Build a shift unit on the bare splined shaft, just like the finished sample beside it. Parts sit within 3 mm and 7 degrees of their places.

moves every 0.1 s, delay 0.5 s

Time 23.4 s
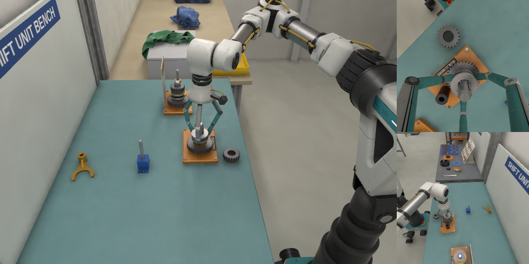C538 R503661454499600500406499465044t500474697i525516699m475516699e564581522

R502501499t500525492i462479484m538478484
R502500499t500509498i486492497m514492497
Rt500499500i500500501m499500500
R502498499t500499500i501501500
R501496499t500498500i502500500m499500500
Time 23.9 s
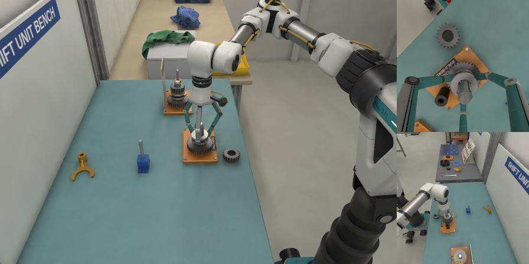C538 R503661454499600500406499465044t500475697i525516699m475516699e564581522

R501485498t500498500i502500500m499500500
R501473498t500494500i505502500m496502500
R501455498t500486501i510505500m490505500
R501441498t500485501i511505500m489505500
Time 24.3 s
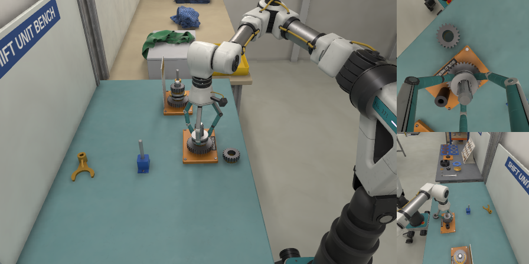C538 R503661454499600500406499465049t500472698i527518699m472518699e564581522

R500433499t500491501i506502500m493503500e504476497
R500430500m499500500e503474495
R501431500e503474494
R501436500
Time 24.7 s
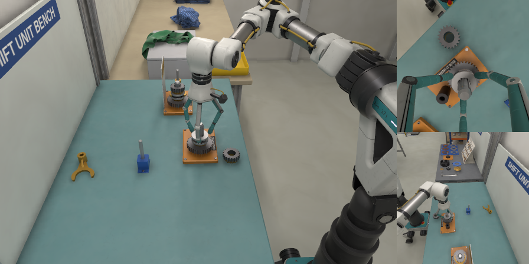C538 R503655454499600500406499465062t500465698i533520699m467520699e564579522

R501447499
R502461498
R502476498
hold
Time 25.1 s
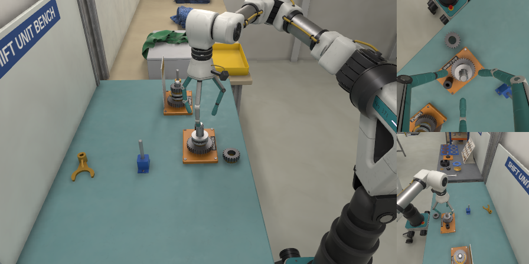C538 R503634454499600500406499465077t500456699i539523699m461523700e565571520

hold
hold
hold
hold
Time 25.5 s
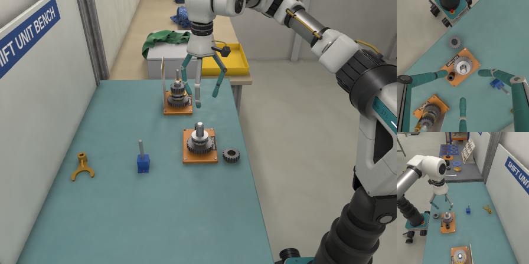C538 R503620454499600500406499465077t500456699i539523699m461522700e565566519

B502501505
B508503518
B517507535
B524510550
B527512559
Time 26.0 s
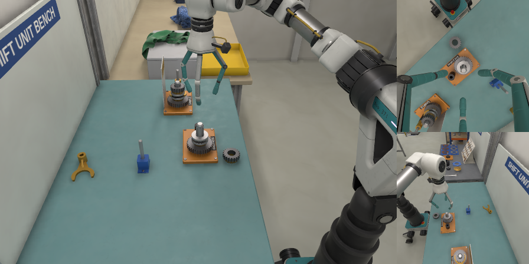C538 R503619454500600500406500465077t500456699i539523699m461522700e565566518

B528513561
B525511555
B520508542
B512504525
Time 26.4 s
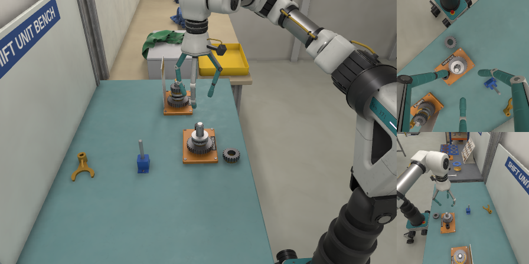C538 R491620440499600500410499456077t500456699i539523699m461522700e546566509

hold
hold
hold
hold
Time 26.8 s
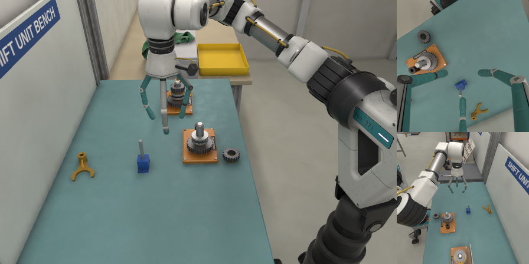C538 R476620412500600501417500443077t500456699i539523699m461522700e519565489

hold
hold
hold
hold
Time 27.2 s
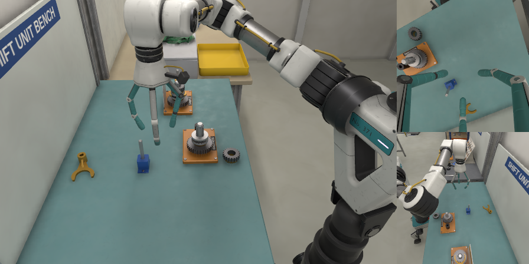C538 R474619409499600500419500441077t500456699i539523699m461522700e516566488

hold
hold
R491504504500503500500t500505500i496497500m504497500
R480511509500507500500t500510500i491495500m509495500
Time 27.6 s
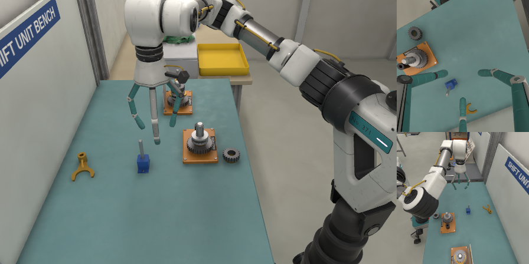C538 R474619409499600500419500441077t500456699i539523699m461522700e516566487

R464521516500513500500t500505499i494496499m506496499
R453528521500517500500t500517497i478487495m522487495
R446532525500520500500t500503500i498499500m502499500
R443534528500521501500t500509499i490494498m511494498
R441534530501522501500t500494502i508505503m492505503e490513493
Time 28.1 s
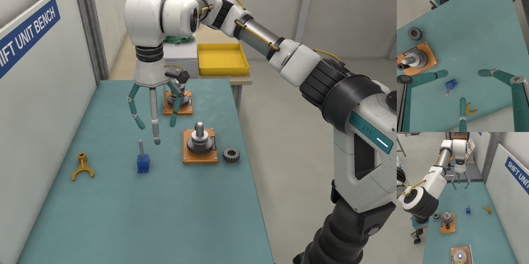C538 R472620409499600500418500442071t500458699i537521699m463521700e516567487

R440534531501522501500e489512490
R439535530501521501500m493504502e485511484
R439535527501521501500e483513480
R439535526500521502500e480514476
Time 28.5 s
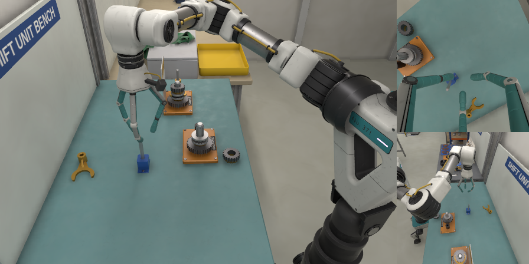C538 R458629416501600500409500458043t500470698i524513698m477513698e513571486

R440535526500521502500e478515472
R441535526500522502500
R442534526501521501500
R447533524501520501500
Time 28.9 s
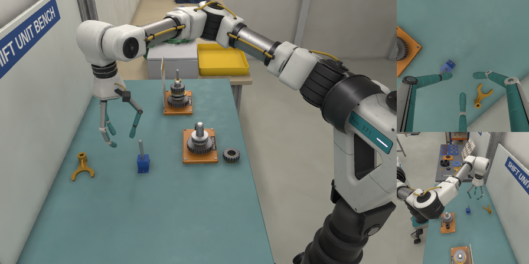C538 R436642427501600500401501483054t500466699i529517700m472516700e509575482

R453532521501518501500
R467528515501513502500
R481523508
R492515504
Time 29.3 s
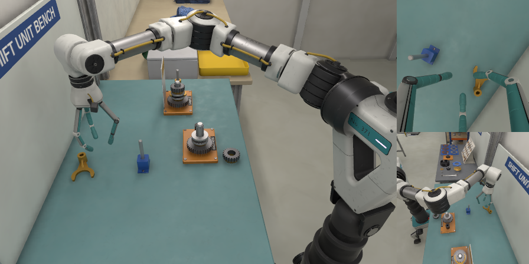C538 R419651434501600500400501504054t500466699i529517700m472516700e501579471

hold
R501503500500501501500
R502500499
hold
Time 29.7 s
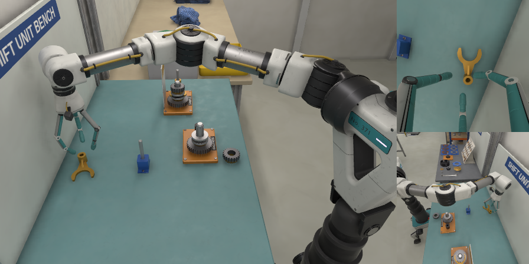C538 R404662441501600500402501522054t500466699i529517700m472516700e495586459

hold
hold
hold
R503497499
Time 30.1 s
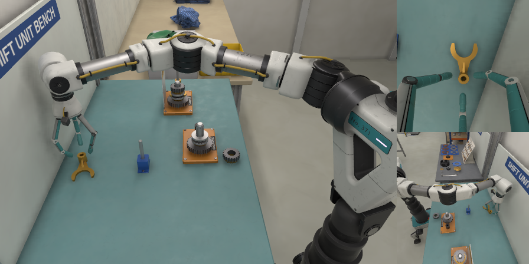C538 R403665441500600500403500524054t500466699i529517700m472516700e494587458

hold
hold
R503498499
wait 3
R502508499
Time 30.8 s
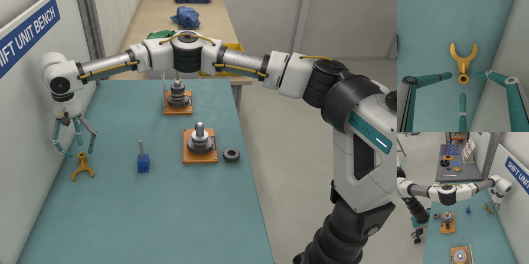C538 R403665441500600500403500524054t500466699i529517700m472516700e495587459

R501517499
R501523499
R501521499e496511491
R502515500
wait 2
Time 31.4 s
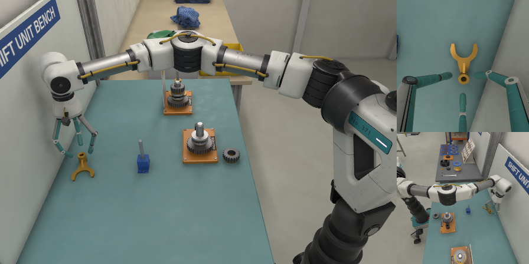C538 R403666441500600500403500524054t500466699i529517700m472516700e495588459

hold
hold
R502498499
Rt500503500i497498500m503498500
